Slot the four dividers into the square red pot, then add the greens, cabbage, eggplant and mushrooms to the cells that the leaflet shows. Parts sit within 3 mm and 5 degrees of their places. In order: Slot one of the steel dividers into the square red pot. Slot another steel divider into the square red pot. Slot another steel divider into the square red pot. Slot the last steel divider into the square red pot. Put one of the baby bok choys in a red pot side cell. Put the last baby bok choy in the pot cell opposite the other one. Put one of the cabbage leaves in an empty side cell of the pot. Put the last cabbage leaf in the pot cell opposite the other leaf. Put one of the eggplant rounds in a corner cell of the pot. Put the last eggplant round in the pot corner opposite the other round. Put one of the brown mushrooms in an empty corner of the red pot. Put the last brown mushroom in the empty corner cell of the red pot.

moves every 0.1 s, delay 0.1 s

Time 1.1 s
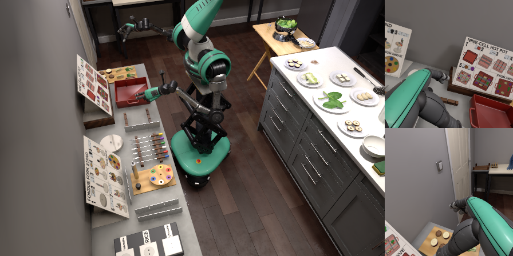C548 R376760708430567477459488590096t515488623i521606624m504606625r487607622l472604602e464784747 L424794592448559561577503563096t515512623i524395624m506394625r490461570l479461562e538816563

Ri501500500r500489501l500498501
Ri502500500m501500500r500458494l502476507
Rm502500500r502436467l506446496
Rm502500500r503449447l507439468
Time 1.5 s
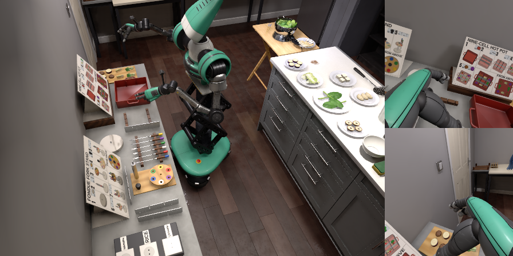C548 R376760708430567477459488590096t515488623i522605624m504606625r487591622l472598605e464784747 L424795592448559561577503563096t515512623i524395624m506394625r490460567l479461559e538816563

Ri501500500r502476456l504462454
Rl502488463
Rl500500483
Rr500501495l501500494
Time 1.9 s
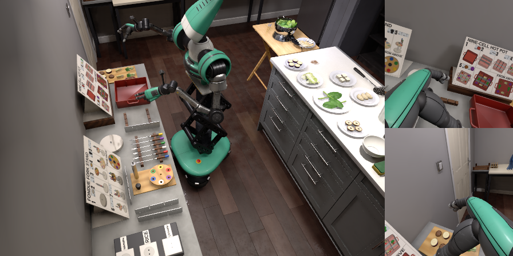C548 R376760708430567477459488590096t515488623i524605624m506606625r490539571l478539565e464784747 L424795592448559561577503563096t515512623i524395624m506394625r490460567l479461559e538816563

Rr500500498 B500502500
Rr500500498 B501508501
Rr500500499 B503516502
B505524503
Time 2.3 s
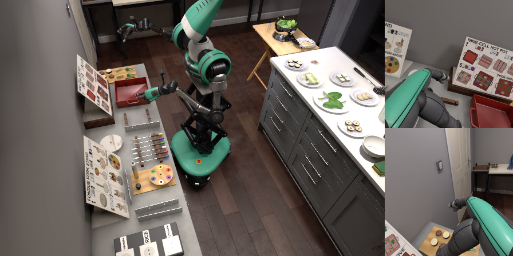C548 R376761707430567476458489590096t515488623i524605624m506606625r490540568l479539559e465784746 L425794591448560561577503563096t515512623i524395624m506394625r490460567l479461559e539816562

B506532505
B507539506
B508546506
B509551507
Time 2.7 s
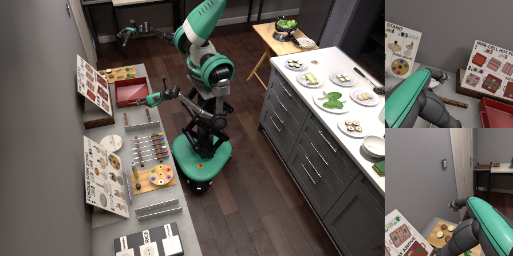C548 R378761691430567475457488590096t515488623i524605624m506606625r490540567l479539559e466784732 L429795576447560560576503564096t515512623i524395624m506394625r490460567l479461559e543816549

B510556508
B511561509
B511565509
B511567509
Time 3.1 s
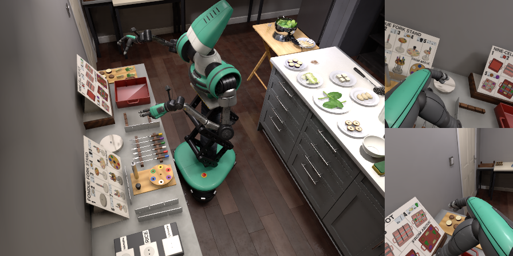C548 R383761664431567474455488589096t515488623i524605624m506606625r490540567l479539559e471784707 L437794550446560559575503566096t515512623i524395624m506394625r490460567l479461559e551816526

B512568509
B512568509
B512568510
B512566510
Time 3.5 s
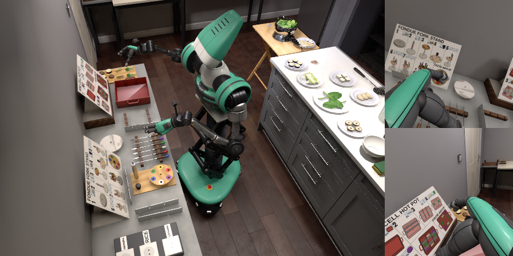C548 R391760631432567472453488587096t515488623i524605624m506606625r490540567l479539559e477784676 L447794519444559558573503568096t515512623i524395624m506394625r490460567l479461559e562816498

B511564509
B510560508
B510556507
B509551507
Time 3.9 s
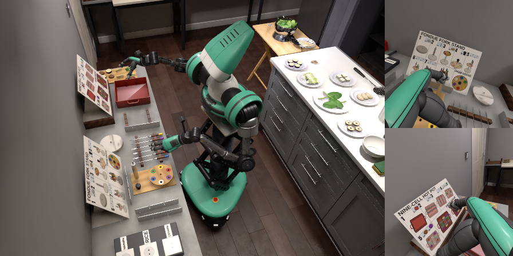C548 R399760600432567470450488586096t515488623i524605624m506606625r490540567l479539559e483784648 L458795489442559556571503570096t515512623i524395624m506394625r490460567l479461559e574816472

B508545506
B507538505
B506530504
B504523504
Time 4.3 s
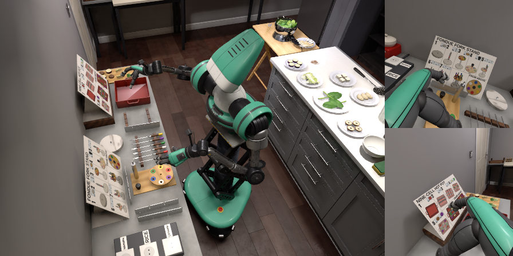C548 R405760578433567469449488585096t515488623i524605624m506606625r490540567l479539559e488784628 L466795468441559555570503571096t515512623i524395624m506394625r490460567l479461559e582816453

B502515502
B501507501
hold
hold
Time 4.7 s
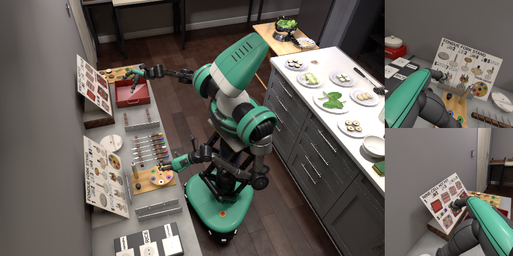C548 R407760570433567469448488585096t515488623i524605624m506606625r490540567l479539559e490784621 L469795461441559555569503572096t515512623i524395624m506394625r490460567l479461559e585816447

hold
hold
hold
R502508484503493502500t500504501i500497501m500496500 L506500479492501500500t500496501i500503501m500504500
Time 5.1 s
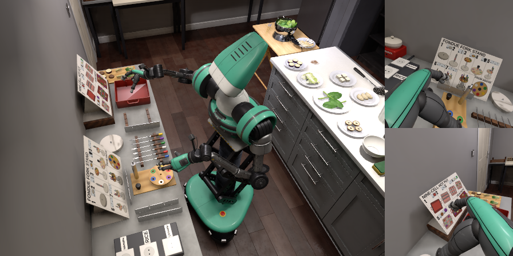C548 R407761571433567468448488585096t515488623i524605624m506606625r490540567l479539559e490784621 L469795461441560555569503572096t515512623i524395624m506394625r490460567l479461559e585816447

R503516470505485504500i500495501m500498500r500500499 L511500459484502500500i500505501m500502500r500500499
R504518464506483504500t500501500 L514501451481503500500t500499500
R504518463507483504500t500504500i500494500m500495500e508501504 L514502451481503500500t500496500i500506500m500506500
R504518463507482505500t500507501i500495500m500489500e507498505 L513501452481502500500t500493501i500505500m500510500
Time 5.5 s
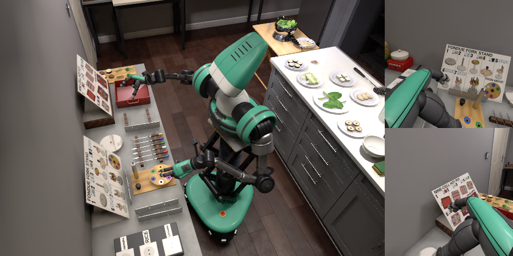C548 R408766560436567462435481574096t515491624i524601625m506604625r490540566l479539559e493786621 L473795447442569544571516568096t515509624i524399625m506396625r490460566l479461559e592811437

R504519464506482504500t500510501i500493500m500488500e505498504 L512501453481502500500t500490501i500507500m500512500
R504518465506482504500t500506500i500495500m500490500e502497503 L512501453481502500500t500494500i500505500m500505500
R504517465506482505500t500506500i500493500m500495500e499494503 L513501453481502500500t500494500i500507500m500505500
R505518464506483504500t500509500m500495500e496493503 L514502453482502500500t500491500m500505500
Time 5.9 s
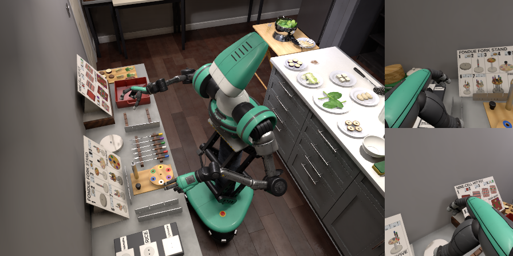C548 R409774544444568453420470552077t515500625i524593625m506592625r490540566l479539559e494784623 L478796425443579525574535558078t515500625i524407625m506408625r490460566l479461559e602801427

R506517465506483504500t500507500i500493500m500495500e494492501 L514501452482503500500t500493500i500507500m500507500
R506516465506482505500t500510500m500495500e492491501 L513501452481503500500t500490500m501506500
R506518466506482504500t500505500i500493500m500493500e489490500 L512502452481502500500t500495500i500507500m501507500
R505518466506482504500t500509500i500494500e486490498 L512502452481502500500t500491500m500506500
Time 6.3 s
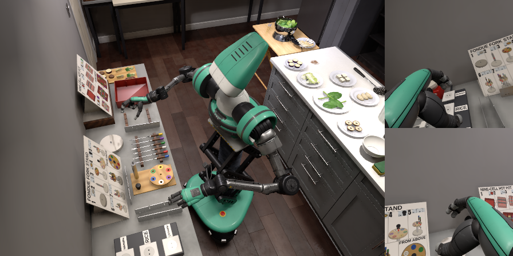C548 R412782528452569446412460526062t515509625i524585625m506585625r490540566l479539559e491781623 L484797403444583504576549543062t515491625i524415625m506414625r490460566l479461559e611789421

R505516466506482504500t500505500i500493500m500493500e485491495 L513502452481502500500t500495500i500507500m500507500
R506516466506483504500t500509500i500490500m500494500e484495492 L514504452481502500500t500491500i500510500m500510500
R507515466506483505500t500510500i500493500m500493500 L514503452481502500500t500498500i500503500m500503500
R508516466506482505500t500510500i500494500m500490500 L513504452481502499500t500501500i500501500m500501500
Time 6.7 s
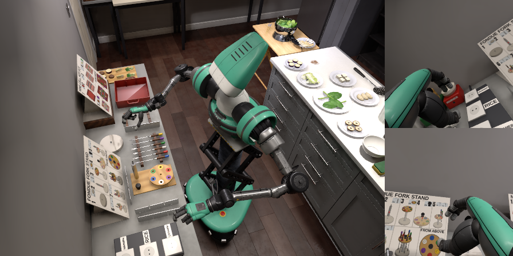C548 R415790513463572442411454499045t515517625i524577625m506577625r490540566l479539559e485777621 L489798382443581482577559524045t515483625i524423625m506423625r490460566l479461559e617777416

R508516467506482504500t500509500i500495500m500493500 L511503455482502500500t500497500i500504500m500504500
R508516467506483504500t500504500i500495500m500495500 L507502472489501500500
R509516468506483504500t500503500i500495500m500495500 Lt500495500i500505500m500505500
R509515468506482504500t500502499i500499499m500498499 Lt500495500i500505500m500505500
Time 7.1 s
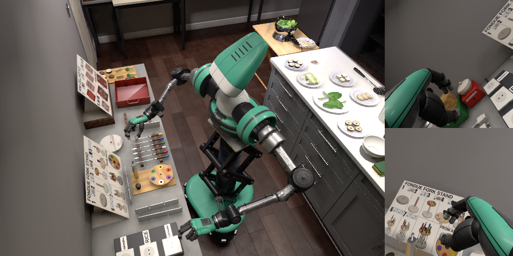C548 R419797498474576441418450472026t515528625i524569625m506569625r490540566l479539559e479781615 L494799363443574465577563507037t515480625i524428626m506428625r490460566l479461559e617763410

R509515468506482505500t500508498i500496499m500496499r500501498l500501499 Lt500495500
R509515468506483505500t500501500i500499500m500499500r500501500l500501500 L500499500t500493498i500504499m500504499
R510515468506483504500t500505499i500497500m500497500r500500499l500500499 Lt500498500i500501500m500501500
R510514467506482504500t500508498i499495499m500495499r500500497l500500497
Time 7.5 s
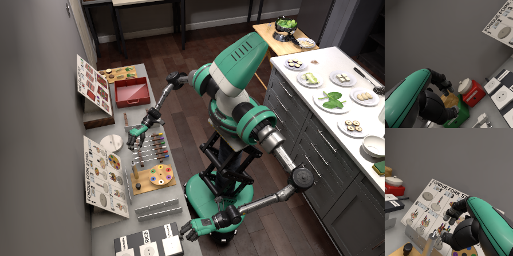C548 R424805484484580443433449447017t516533623i524565625m506564625r490540565l479539559e472783606 L494799363443574465577563508026t515474624i524433625m506433625r490460566l479461559e617763411

R510515468507482504500t500497500i500499500m500501500r500500501l500500501
R511515468507483504500
R511515468506483504500r500500502l500500502
R512514468506482504500
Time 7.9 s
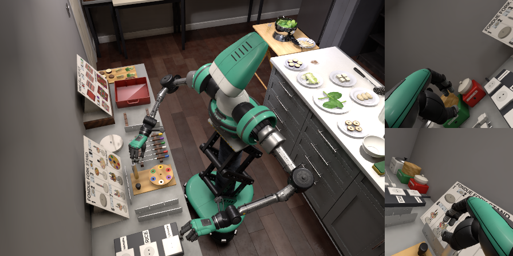C548 R429812470494585448452452426016t515532623i523563625m506564625r490540566l478539559e464780595 L494799363443574465577563508026t515474625i524433626m506433625r490460566l479461559e617763411

R512514469506483505500t500499501
R513514469506483505500
R514514469507483504500
R513514469507483504500
